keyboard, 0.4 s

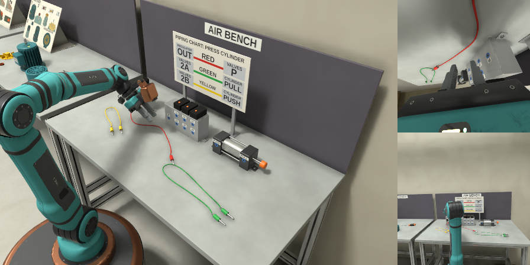R -201 805 1215, 64 75 -18, 28 -1 96, 32. Camera 893, 0 59 81, 100 -1 0

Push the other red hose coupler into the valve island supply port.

> d43 r1 s71 i2 e30 j2
